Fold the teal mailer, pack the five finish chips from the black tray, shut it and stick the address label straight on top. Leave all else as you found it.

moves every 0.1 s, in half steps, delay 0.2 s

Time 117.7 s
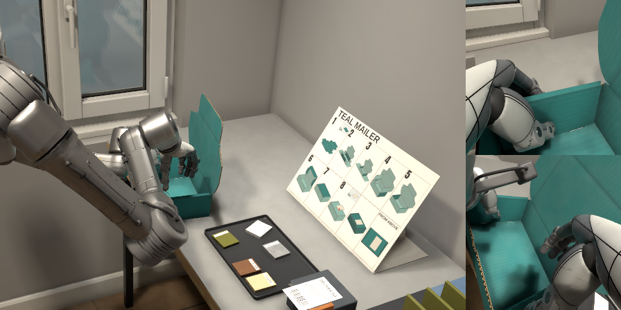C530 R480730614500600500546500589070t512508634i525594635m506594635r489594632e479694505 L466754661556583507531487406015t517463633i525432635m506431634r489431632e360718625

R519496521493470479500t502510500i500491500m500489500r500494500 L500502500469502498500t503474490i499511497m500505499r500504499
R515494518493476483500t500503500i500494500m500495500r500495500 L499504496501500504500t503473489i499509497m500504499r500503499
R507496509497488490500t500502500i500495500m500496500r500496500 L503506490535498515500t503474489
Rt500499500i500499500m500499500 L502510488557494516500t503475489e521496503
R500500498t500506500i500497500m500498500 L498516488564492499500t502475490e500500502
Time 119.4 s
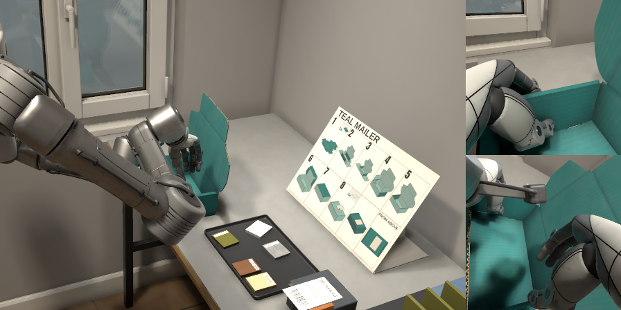C530 R485729622518598497521499598041t514522634i525579635m506579635r489579632e485686511 L467754661555579527536507407011t517459631i524431635m506431634r489432631e362718626

R485474607505450491500t500502500i500498500m500498500r500498500 L516500510499496504500i500499500
R483482606505456493500t500503500i500496500m500495500r500496500 L519502507497496505500t499502501i500503499
R480496598503468495500t500501501i500497501r500494500 Lt500496500i500507498m500502500
R475510591504482497500t500503500i500496500m500495500 Lt501489497i500510497m500504499
R469520583504492499500t501504500i500495500m500495500 Lt501484495i499510498m500505499r500502500
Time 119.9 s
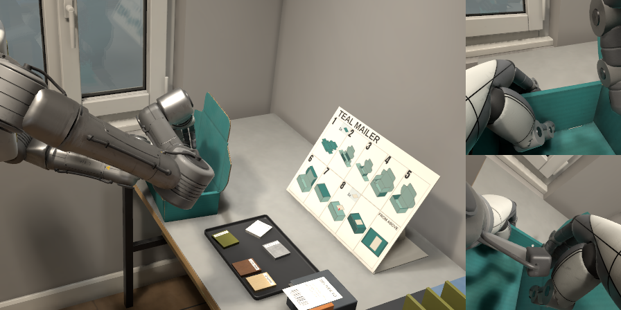C530 R482726649523597506485498599030t515528634i525574636m506574635r489572632e487676532 L470755663552581528539507408014t517461633i525432635m506431635r489431631e367717625

R465528582t500502500i500498500m500499500 Lt501484494i499509497
R467530581t501510497i499494498m500498499e445498585 Lt501485494i499510497
R473522566t500501500i500499500m500499500e454492571 L500498500t501484494m500505498r500503499
R485510535t500503500i500497500 Lt501485494
Rt500508498i500495499m500497499 Lt501485495
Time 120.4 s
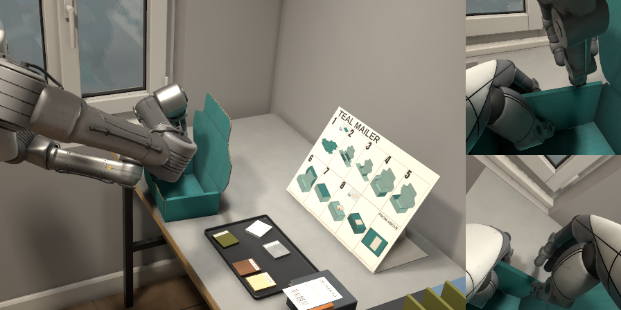C530 R475733668523597507483497598018t516535633i524568634m506571635r489570632e476674553 L470755663552581528539507408011t517459632i525433635m507432635r489432631e367717625

Rt500498501i500501500m500499500 Lt501485495
R499498496 Lt501485495
Lt501485494i498510497
Lt501485494m499505498
Lt502485494
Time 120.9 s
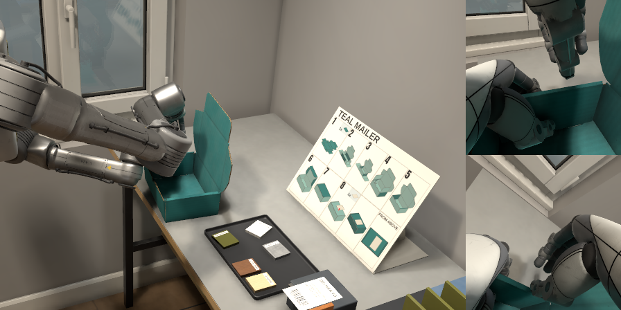C530 R474733669523597508483496598021t516532634i525569635m506569635r489570632e475675554 L470755663552581528539507408010t517459632i525433635m507432634r489432631e367717625

Lt501485494m500505499
Lt501485494
Lt501485494m500504499
R501498494 Lt501485495
Lt501485495
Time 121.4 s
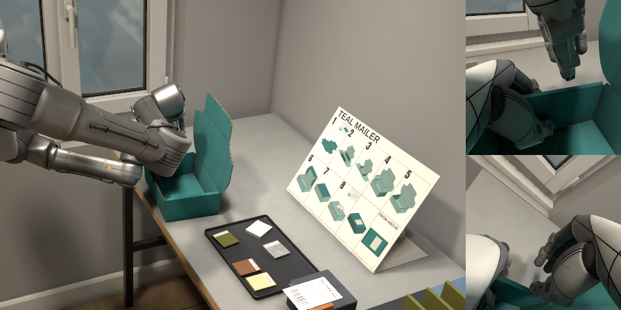C530 R474733669523597508483496598022t515532634i525570635m506569635r489570632e475675554 L470755663552581528539507408006t518457632i524435635m507434634r489433630e367717625

Lt501486495m500504499
Lt501486494i499509497
Lt501487494i499509497m500505498
Lt501487494
R500500498 Lt501487494
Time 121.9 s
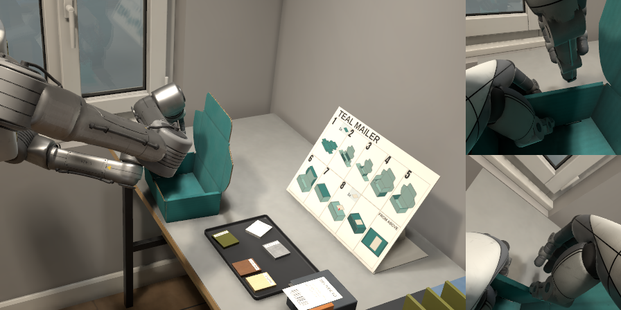C530 R475733668523597508483496598022t515532634i525570635m506569635r489570632e475675553 L470755663552581528539507408005t518456632i524435635m507435634r489434630e367717625

R505508503500502500500 Lt501486495
R507520509 Lt501486495
R507524509500502498500 Lt501486495m500504499
R503524504 Lt501486495m500505499
R502522500 Lt501486494
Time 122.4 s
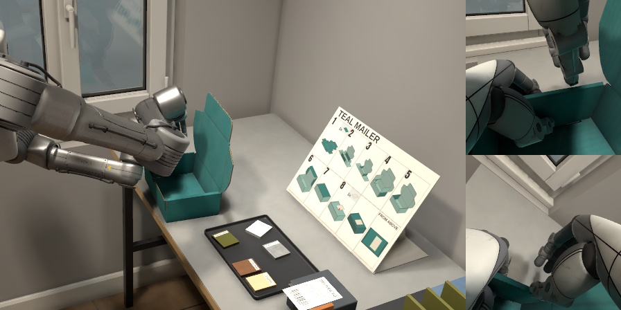C530 R476737670523597507484497599022t515532634i525570635m506569635r489570632e473675555 L470755663552581528539507408005t518456632i524435635m507435634r489434630e367717625

R500520498 Lt501486494i499510498
R499520496 Lt501484493i499511497m499506498
Rt500501500 Lt501481491i499513496m499507497r500501500
L500498498t502478490i499514495m499508497
Lt502477489i498515495r500502500
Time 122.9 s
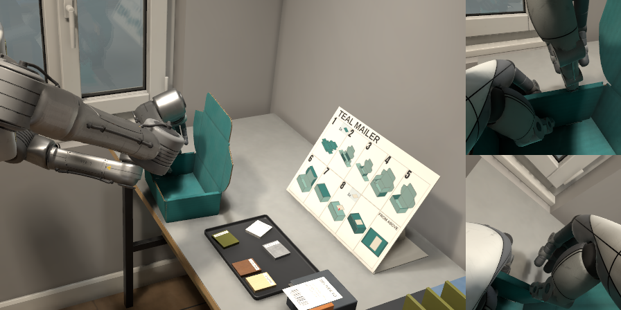C530 R476739671525597506484497599022t515531634i525570635m506569635r489570632e471676557 L470755663552581528539507408004t518455632i525435635m506435635r489434630e367716625

Lt502477489m500509497
Lt502476488i498516494m500509496
Lt502476488r500503499
Lt502476488
R501514496 Lt502476488
R505490495 Lt502476488
R510464488502502502500t500501501 Lt502476488
R519444463 Lt501479490i498513495m499508497r500501500
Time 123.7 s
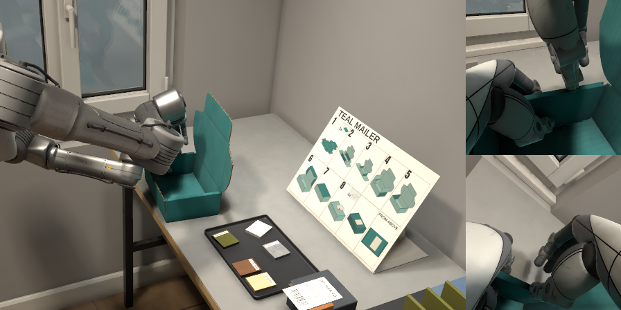C530 R476739670525597506484498599021t516532634i525570635m506569635r489570632e472675556 L470755663552581528539507408004t518455632i525436635m507435635r489435631e367717625

R526442430 Lt501481492i498511496m499507497
R533450406t500500499 Lt500483493i498510497m500506498
R534456400500502502500t500498499i500501500m500501500r500501500e561490406 Lt500483493
R534466396501510504500t500497499i500502500m500502500r500503500e551496404 Lt501483493
R532472396499522508500t500498500r500502500 Lt501483493
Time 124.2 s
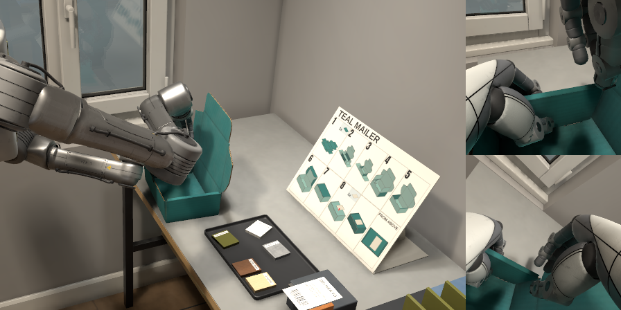C530 R484726653524597507485496599021t516532634i525570635m506569635r489570632e486674538 L470755663552581528539507408004t518456633i525436636m507435635r489435631e367717625

R526484401500538512500t499495500i500504500m500505500r500505500 Lt501483493
R519494410500550514500t500498500i500502500m500503500r500502500 L500498500t501482493
R516502415500556516500t499495500i500505500m500505500r500505500 L509500507500494500500t501482493
R516502415500556516500t500498500i500502500m500502500r500502500 L520500513500488500500t501482492
R518502415502556514500t499495500i500505500m500504500r500505500 L527500516500484500500t501481491
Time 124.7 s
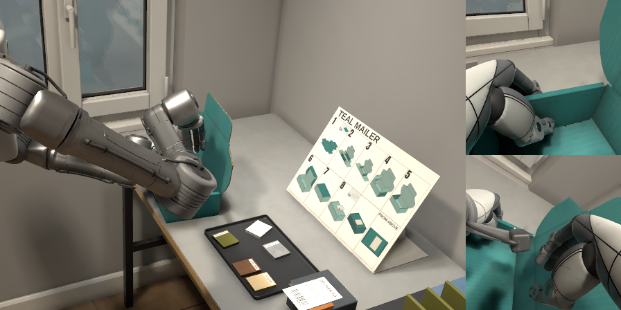C530 R490722629515599502521495598031t515527634i525574635m506574635r489575632e488682515 L471755663552581529540507409004t518456633i525436636m507435635r489435631e368716625

R520502414502556514500t500498500i500502500m500502500r500502500 L524500515498486500500t501484493i499508497m499505497
R518502415500558516500t499495500i500505500m500505500r500504500 L514500510500490500500t500495498i500503499m500502499r500501500
R517502419500554514500t499493500i500506500m500507500r500506500e480526456 L505498503500496500500t500501500i500499500m500499500r500499500
R509500448499534508500t498490500i500509500m500509500r500510500 Lt500501500
R501498482498514502500t498490500i500510500m500510500r500511500 L498496500
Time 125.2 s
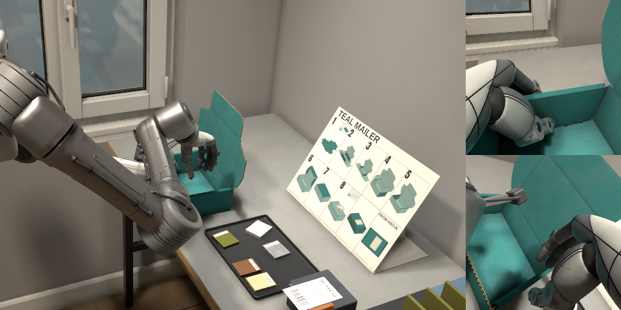C530 R494723609502600501562498578041t514522634i525579635m506580635r489580632e482692500 L476755666548581534549507413005t517457633i525436636m507435635r489434631e377714623

R500498498t499493500 Lr500499500
L498496500t500502500i500498500m500497500r500497500
Lt499508501i500493500m500494500r500494500
Lt498514501i500492500m500492500r500492500
Lt498511501i500495500m500495500r500495500
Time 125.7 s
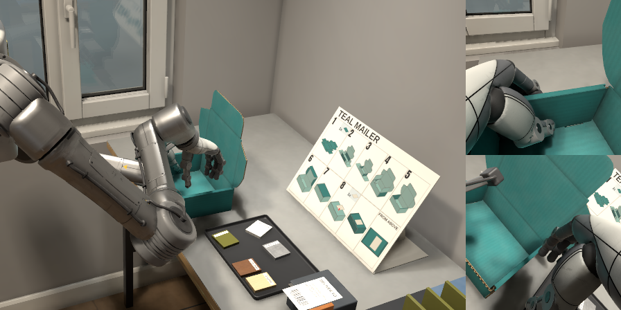C530 R495723604500600500570500571063t512511634i525590635m506591635r489592632e481692499 L476754666548581533549506413010t517459633i525433636m507433635r489431631e377714623

Lm500499500r500498500
Lr500501500
hold
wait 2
R496498501 L498498500
R496498503
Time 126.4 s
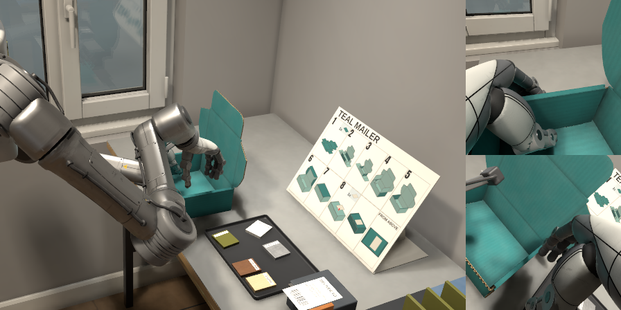C530 R495723604500600500570500571063t512511634i525591635m506591635r489592632e481692499 L476754666548581533549507413028t515472634i525427636m507427635r489426631e377714623

hold
L498498500
hold
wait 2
Le505502481
Le505506465
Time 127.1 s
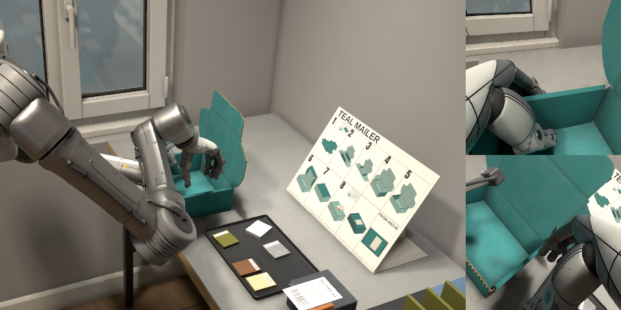C530 R495723605500600500570500571063t512511634i525591635m506591635r489592632e481692500 L476754667548581533549507413028t515472634i525427636m507427635r489426631e377714623

hold
hold
hold
L498498500
hold
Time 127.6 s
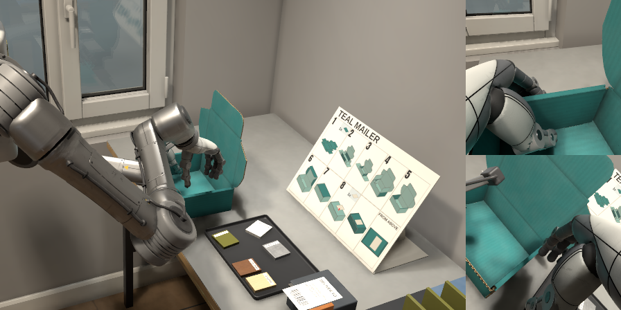C530 R495723605500600500570500571063t512511634i525591635m506591635r489592632e481692500 L476754667548581533549506413028t515472634i525427636m507427635r489426631e377715619

hold
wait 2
R485504450500512500500t500498500i500502500m500502500r500502500 L499460504497522505500t500502500i500498500m499497500r500498500e480498533
R471508399500524500500t500499500i500501500m500501500r500500499 L499424508495542509500m499498500r500499500e461490580
R464510374500530500500t499496500i500504500m500504500r500503500 L491418507495536509500t499505500i500495500m500495500r500495500e465486580
R467510383500530500500t499495500i500505500m500505500r500504500 L483434507493520507500t500501500i500499500m500499500r500499500
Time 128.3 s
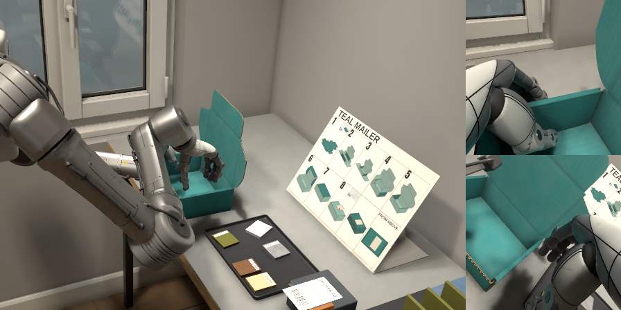C530 R492724595500600500576500565066t512510634i525592635m506592635r489593632e478695491 L476747667550583525536506407031t515473634i525426636m506426635r489425631e373715626

R481508426498520500500 L475446506493514505500t499504500i500496500m500496500r500496500
R494504471 L466452505497520507500t500501500i500499500m500499500r500499500
L456468500501538510500t499504500i500496500m500496500r500496500
L444486492504556514500t499507500i500493500m500493500r500493500e410488561
L441494486506566515500t499507500i500493500m500493500r500493500e399478573
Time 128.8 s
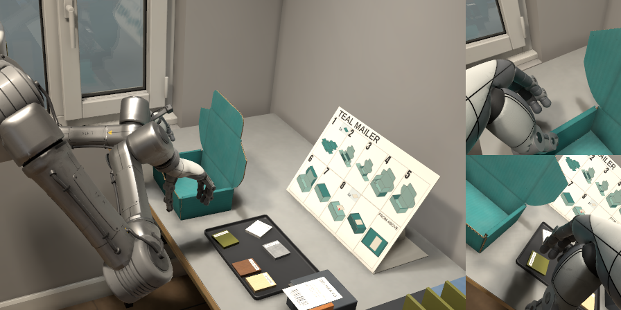C530 R488726579500600500584500554075t511505634i525597635m506597635r489596632e471698479 L469734667548587511514505401039t514477634i525422636m506422635r489421631e363714636

L441494484506568515500m500495500e402466575
L441494482506566515500e406454574
L441494482506566515500t500501500e410442578
L443496482506566515500e418432578
L443496482506568515500e426422579
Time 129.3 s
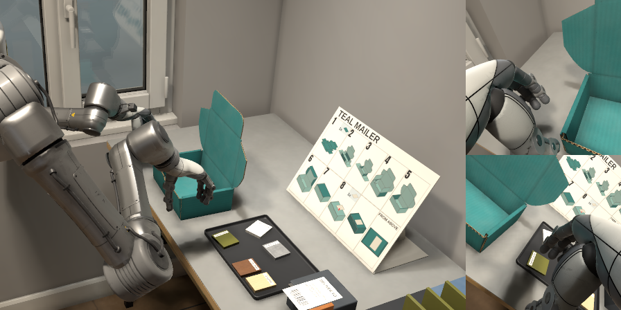C530 R488725579500600500584500554075t511505634i525597635m506597635r489597632e472698479 L454733662535593492455509411053t513484634i525415636m506415635r489414631e338704655

L443494480506568515500e439412579
L443494480504566516500e451402578
L445496482504566516500
L449494483504562514500
L466496489503540510500
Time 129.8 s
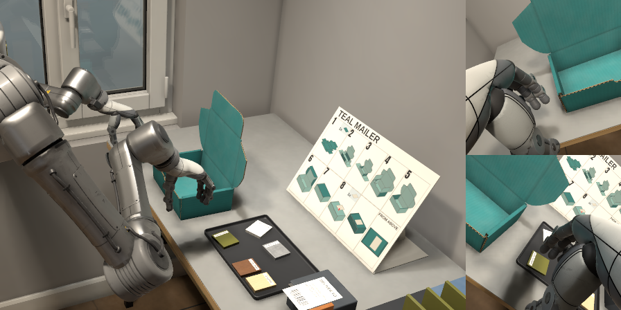C530 R488725579500600500584500554075t511505634i525597635m506597635r489597632e472698479 L437732657511598483409503459053t513484634i525415636m506414635r489414631e323681674

hold
hold
L500498500498500500500
hold
hold
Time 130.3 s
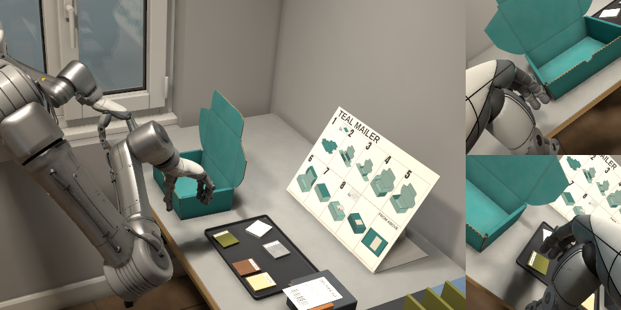C530 R488726579500600500584500554075t511505634i525597635m506597635r489597632e472698479 L434732656506598483405501470053t513484634i525415636m506414635r489414631e321673679

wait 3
R499500496 L501498496
hold
hold
R500498498
hold
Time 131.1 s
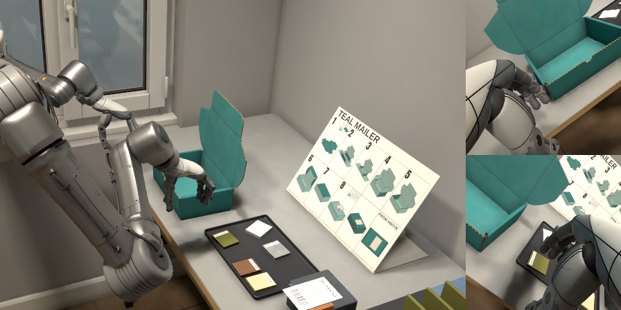C530 R488726579500600500584500554075t511505634i525597635m506597635r489597632e472698479 L434732655506598482405501470053t513484634i525415636m506414635r489414631e321673679

B503503497
B512511489
B523522479
B533531471
B538535466
B536534467
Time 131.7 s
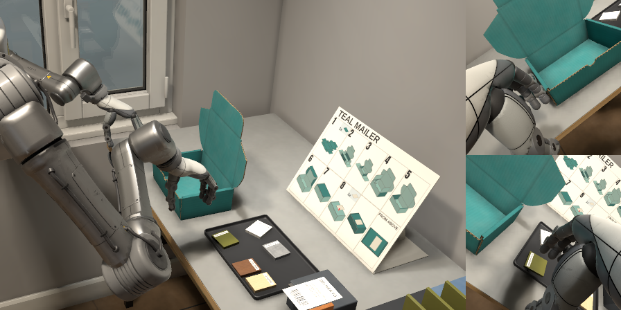C530 R492725581500600500586500550075t511505634i525597635m506597635r489597632e471698485 L441731660506598483403501474053t513484634i525415636m506414635r489414631e332673693

B529528473
B519518483
hold
hold
hold
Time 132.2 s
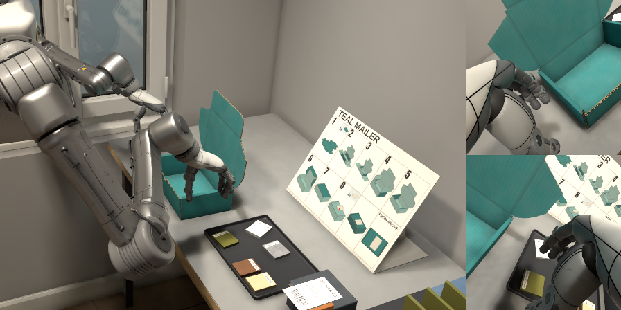C530 R501726590500600499591500542075t511505634i525597635m506597635r489597632e471698492 L458732673504598481401500483053t513484634i525415636m506414635r489414631e349673711

hold
hold
hold
hold
hold
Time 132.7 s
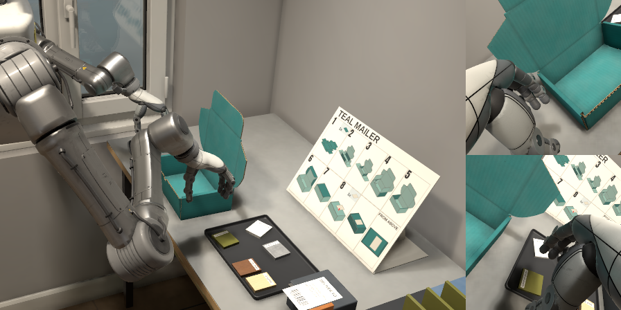C530 R501726590500600500591500542075t511505634i525597635m506597635r489597632e471698493 L457732673504598482401501483053t513484634i525415636m506414635r489414631e349673711

hold
hold
hold
Rt500499500i499502501m500496500
Rt499495500i497506501m499482493r499490499
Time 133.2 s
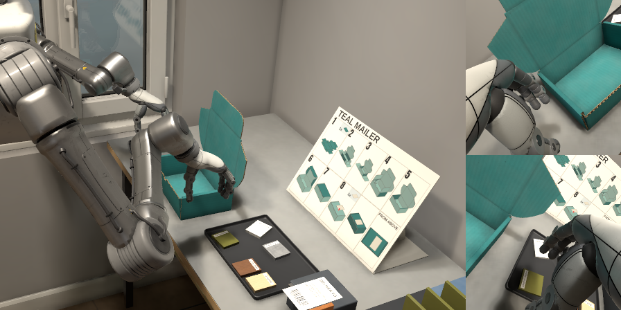C530 R501726590500600500591500542075t511505634i525597635m506597635r489597632e471698493 L457732673504598482401501483053t513484634i525415636m506414635r489414631e349673711

Rt498489500i494508501m499457472r499464484
Rt498487499i493512498m500456454r500449459
Rt499490499i495509498m501472459r501460446
Rm501491477r502482461
Rm501497492
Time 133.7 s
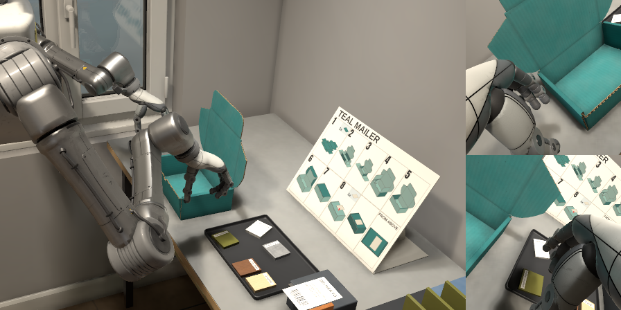C530 R501726590500600500591500542071t509492633i517610635m506548592r488546593e471698493 L457732673504598482401501483053t513484634i525415636m506414635r489414631e349673711

Rm500499494r500500493
Rm500500495r500501495
hold
hold
hold
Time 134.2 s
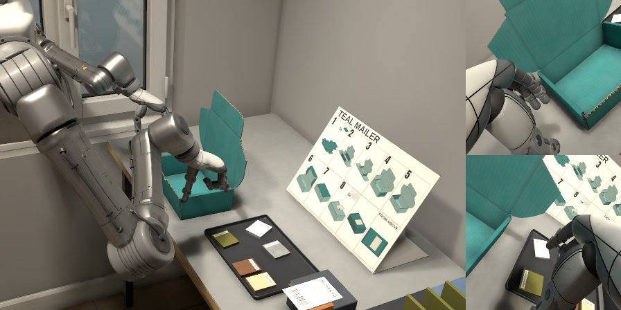C530 R501726590500600500591500542073t509490633i517612634m507547581r489543572e471698493 L457732673504598482401501483053t513484634i525415636m506414635r489414631e349673711

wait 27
R506500497t500502501i499498501
R537508489500498500500t500503501i499495502
R570518482500494500500i500494501
R590524477502492500500t500503500i500494500
R593524475502494498500t501504500
R593524473502494498500t501506500i500496499e523468478
